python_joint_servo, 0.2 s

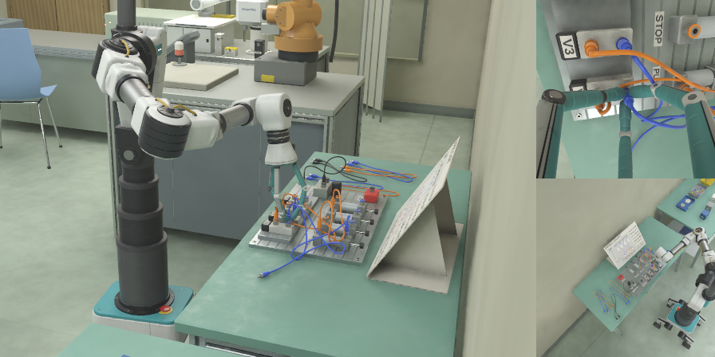R joints 74 55 -87 130 62 -91 115, 504 -221 72, 17 -12 -98, 74 -64 21, 5, tips 0 -6 197, 8 6 198, -10 5 198. Torso joints 343. Base. Camera 731 -1800 787, -17 92 -36, 98 19 3
arm.servo_j([1.284, 0.960, -1.527, 2.261, 1.080, -1.595, 2.014])
arm.gripper.move(0.005)
arm.move_thumb(0.000, -0.006, 0.197)
arm.move_index(0.008, 0.006, 0.198)
arm.move_middle(-0.010, 0.005, 0.198)
torso.move(0.343)
base.move(0.000, 0.000, 0.000)

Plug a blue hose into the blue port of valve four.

arm.servo_j([1.284, 0.961, -1.526, 2.265, 1.077, -1.597, 2.018])
arm.gripper.move(0.001)
arm.move_thumb(0.000, -0.012, 0.199)
arm.move_index(0.009, 0.005, 0.198)
arm.move_middle(-0.008, 0.005, 0.198)
